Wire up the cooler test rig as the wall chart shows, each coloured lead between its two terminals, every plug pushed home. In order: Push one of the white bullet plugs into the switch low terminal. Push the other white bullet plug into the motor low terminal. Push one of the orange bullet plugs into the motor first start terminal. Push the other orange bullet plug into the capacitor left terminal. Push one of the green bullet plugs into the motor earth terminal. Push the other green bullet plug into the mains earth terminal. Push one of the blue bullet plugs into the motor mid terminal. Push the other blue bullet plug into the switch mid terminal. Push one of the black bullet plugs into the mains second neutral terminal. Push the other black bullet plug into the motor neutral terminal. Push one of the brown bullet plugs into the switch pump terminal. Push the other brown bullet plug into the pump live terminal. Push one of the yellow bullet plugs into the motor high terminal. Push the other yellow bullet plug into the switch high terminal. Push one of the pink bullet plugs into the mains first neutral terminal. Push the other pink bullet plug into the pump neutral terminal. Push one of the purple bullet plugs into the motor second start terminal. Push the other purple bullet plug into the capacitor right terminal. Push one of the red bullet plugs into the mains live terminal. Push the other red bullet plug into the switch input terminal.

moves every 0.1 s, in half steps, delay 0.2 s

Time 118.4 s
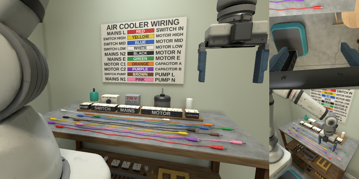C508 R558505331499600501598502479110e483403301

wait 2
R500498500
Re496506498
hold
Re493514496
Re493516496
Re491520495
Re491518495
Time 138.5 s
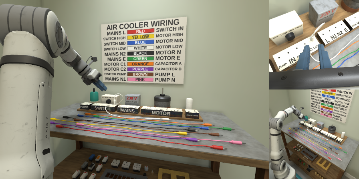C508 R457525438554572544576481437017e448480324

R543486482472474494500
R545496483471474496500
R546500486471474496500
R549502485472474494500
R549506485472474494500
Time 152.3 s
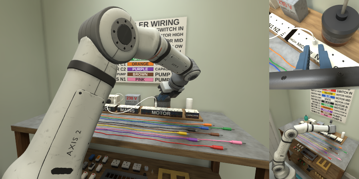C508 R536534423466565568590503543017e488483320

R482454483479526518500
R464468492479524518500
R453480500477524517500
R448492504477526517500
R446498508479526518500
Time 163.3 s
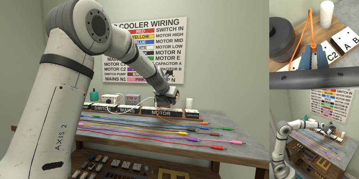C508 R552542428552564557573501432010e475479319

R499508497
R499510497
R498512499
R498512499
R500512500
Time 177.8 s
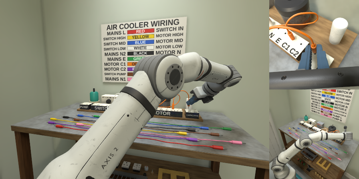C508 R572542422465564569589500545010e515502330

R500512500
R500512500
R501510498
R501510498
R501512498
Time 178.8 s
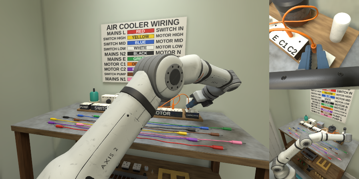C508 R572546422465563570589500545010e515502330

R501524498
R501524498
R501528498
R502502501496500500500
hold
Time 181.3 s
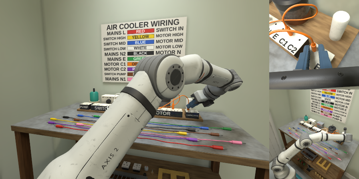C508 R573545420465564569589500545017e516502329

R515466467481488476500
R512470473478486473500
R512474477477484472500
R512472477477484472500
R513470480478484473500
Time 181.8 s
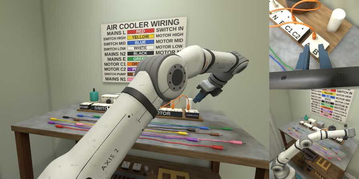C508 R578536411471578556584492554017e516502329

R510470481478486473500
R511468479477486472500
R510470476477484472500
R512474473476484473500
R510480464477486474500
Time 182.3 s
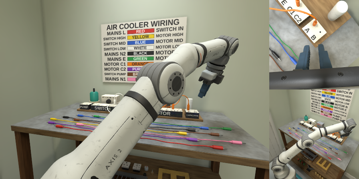C508 R581527406487593536573485567017e518507334

R507490461478486473500
R504500459477484472500
R505514462477484472500
R508526468477484472500
R506528472477484472500
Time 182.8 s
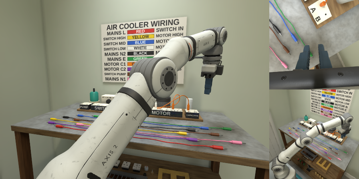C508 R583523397507599515559484579017e512502334

R509532478477486472500
R508534484478486473500
R510532485479484471500
R513534489477484470500
R515534490477486472500
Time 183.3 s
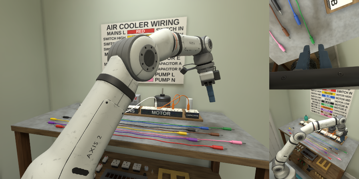C508 R585531391530595498544488589017e500492329

R514534491478486473500
R513536493478486473500
R512538495479488475500
R513546498484490483500
R513550498492494489500
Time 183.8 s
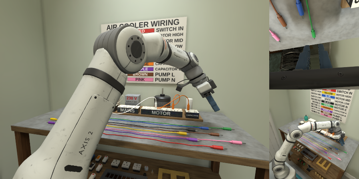C508 R589539388554583486529498596017e493488328

R508540498
hold
R501502498500500500500
hold
R500500500
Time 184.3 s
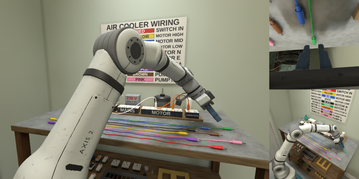C508 R591549388562577483524502597017e493489330

R508508498
R524520493
R537530490
R538530488
R530526491
R520522492
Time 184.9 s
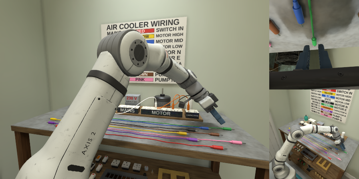C508 R595553387562577482524503597017e496490330

R511518497
R504514500
hold
hold
R500500500502500501483
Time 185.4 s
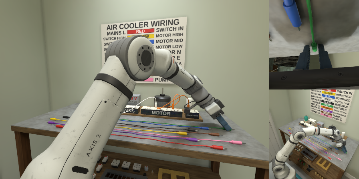C508 R600558385562577483524502597017e499492331

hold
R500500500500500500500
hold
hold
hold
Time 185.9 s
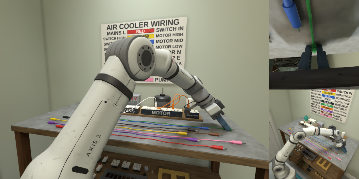C508 R600559385562577483524502597010e499492331

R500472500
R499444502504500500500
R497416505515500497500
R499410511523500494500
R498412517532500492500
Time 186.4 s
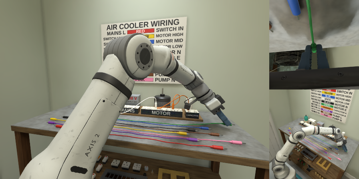C508 R600551386562577485524500597010e498492330

R492424523537500490500
R488432527540500489500
R485436533540500489500
R480440537539500491500
R472444540539500491500
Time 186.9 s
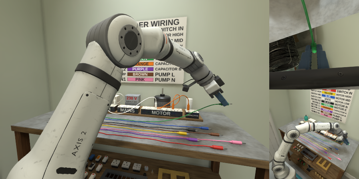C508 R598531391568573507523469592010e491485323

R465452540539500491500
R462462541539500491500
R461476540538500493500
R459486539539500496500
R459494539539500503500
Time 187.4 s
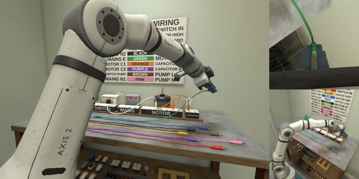C508 R590519401573561530520438576010e483481317

R461498538539502507500
R463500535538502513500
R463500530535502519500
R466498525533504522500
R467500523529506527500
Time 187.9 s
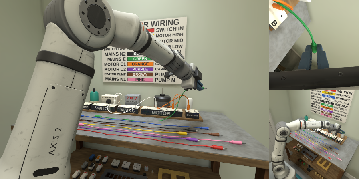C508 R580518410571551548525417550010e478478313

R466500525525506529500
R465498524524504531500
R463500523521504534500
R461500522517504536500
R460500524512502538500
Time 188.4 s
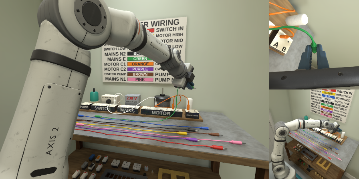C508 R571518417561554558548417528010e476478312

R462498525512500538500
R463500523511500540500
R461500522509500539500
R461498522509502539500
R463500523512504538500
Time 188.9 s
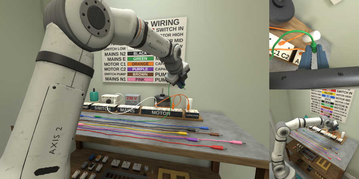C508 R561519423541565563574435518010e477478314

R468500522512506538500
R472500519510508537500
R476498519510510537500
R476500519513512536500
R480500517515514535500
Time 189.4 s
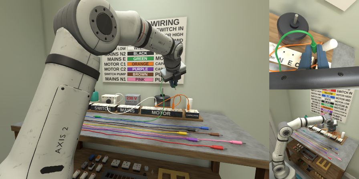C508 R552519428522570568592462509010e479480317

R481502515513514534500
R486512513514516533500
R489530512514518530500
R492560507511520522500
R495586504505520512500
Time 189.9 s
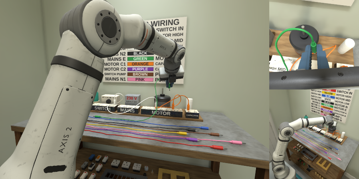C508 R548521432511566574599492493010e481481319

R496588495503514504500
R496572486
R494546477500502500500
R495524475
R496508482
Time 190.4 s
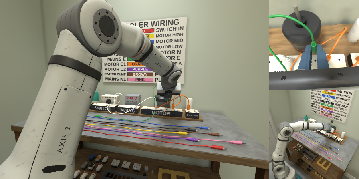C508 R546539432514564576598500481010e480480318

hold
hold
hold
hold
R497504501
R497510501
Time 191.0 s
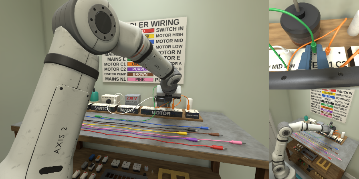C508 R545541429514564575598500481010e479479316

R498512499
R500512500
R501510498
R500512500
R500512500
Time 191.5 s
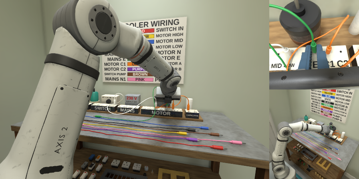C508 R545544429514564575598500481010e479480317

R500516500
R500522500
R500526500
R502502501500500500500
R502502501496500503500
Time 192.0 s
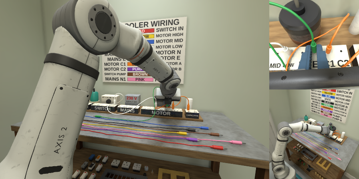C508 R545544429515562577598500481010e479479317

hold
hold
hold
hold
R498500499497500501500
hold
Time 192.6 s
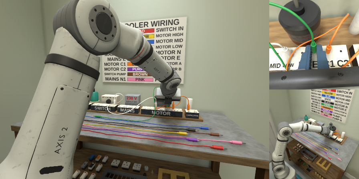C508 R545544429514563576598501481010e480480317

R498498499498500499500
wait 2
R500500500
hold
R500504500
R500506500
R500508500
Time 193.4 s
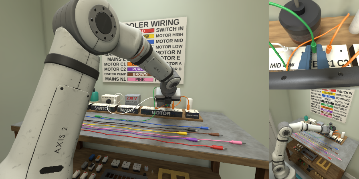C508 R545544429515564575598500481010e479480317

R500510500
hold
R500508500
hold
R499508502
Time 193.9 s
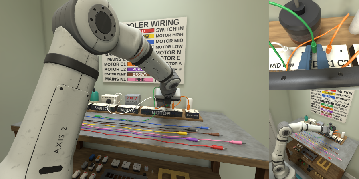C508 R545544429515563576598500481010e479479317

R501508503
R502508501
hold
R503510499
R501508498
hold
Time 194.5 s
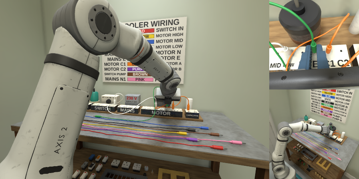C508 R545544429515563576598500481010e479480317

R499508497
R498510499
R496508498
hold
R496508503
hold
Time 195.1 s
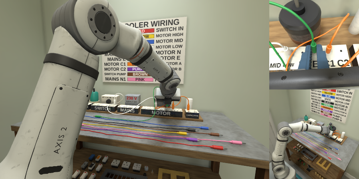C508 R545544429515563576598500481010e479479317

hold
R498508504
R499508506
hold
R502508505
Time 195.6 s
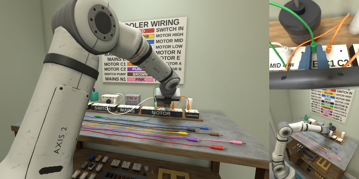C508 R545544429515564576598499481010e479479317

R503508504
R503508499
R499506497
hold
R498506499
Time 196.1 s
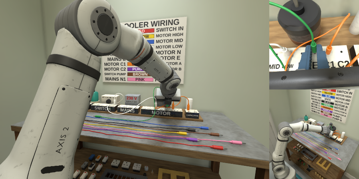C508 R545545429515563576598500481010e480480317

R498508499500500500500
R497510501
R499510502
R499508502500498500500
R499508502502500501500
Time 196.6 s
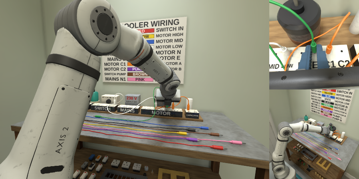C508 R545546429515563576598500480010e480480317

R499508502502500501500
R501510503500500500500
hold
R501512503500500500500
hold
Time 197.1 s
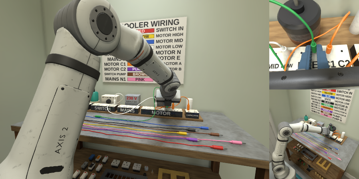C508 R545546429516561578598500481010e480480317

R501514503500500500500
hold
R501512503500500500500
hold
R501512503500500500500
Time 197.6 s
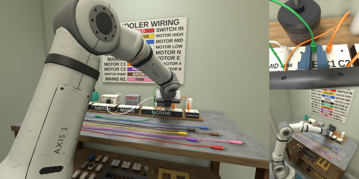C508 R545546429516560578598499481010e480480317

hold
R501502503
hold
hold
hold
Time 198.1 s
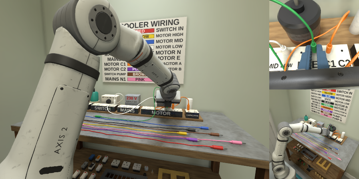C508 R545546429516560579598500481010e480480317

hold
R501500503497500501500
R501500503494500503500
R501502503491500504500
R501506503
R500510500497500501500
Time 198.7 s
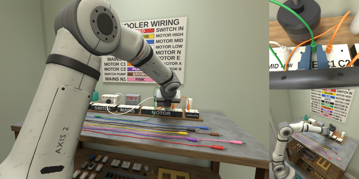C508 R545546429515562577598501481010e480480317

R500516500
R500520500
R500524500
R501530503
R501502503497500501500
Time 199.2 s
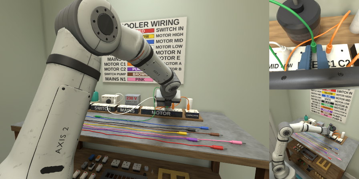C508 R545547429515562577598500481010e480480318

hold
hold
hold
hold
hold
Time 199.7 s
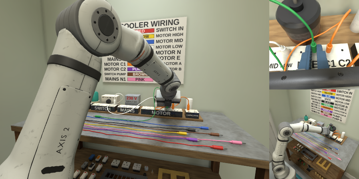C508 R545547429515563576598501481010e480480318

R502496501497500501500
R501494503
hold
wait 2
R500498500
R500502500
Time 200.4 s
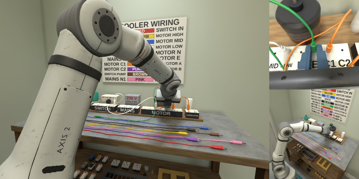C508 R545547429514565575598501481010e480480318

R500508500
R500512500
R500518500
R502522501
R502526501
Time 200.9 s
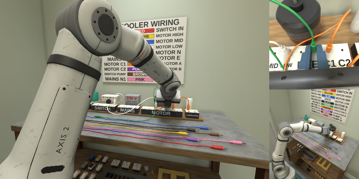C508 R545547429515563576598501480010e480480318

R502532501
R502534501
R502538501
R501504503495500502500
hold
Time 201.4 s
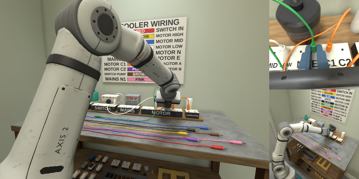C508 R545548429515561578598500481010e480480318

hold
hold
hold
hold
R502500501497500501500
R502498501
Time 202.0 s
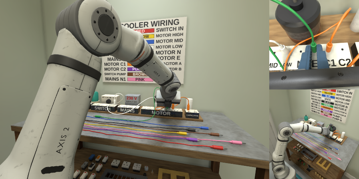C508 R545548429515563576598501480010e480480318

hold
hold
R501504503
R501508503
hold
hold
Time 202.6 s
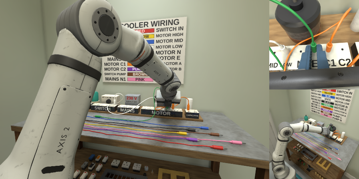C508 R545548429514563576598501481010e480480318

R501506503
R501504503497500501515
R501504503497500501507
hold
hold
R500494496
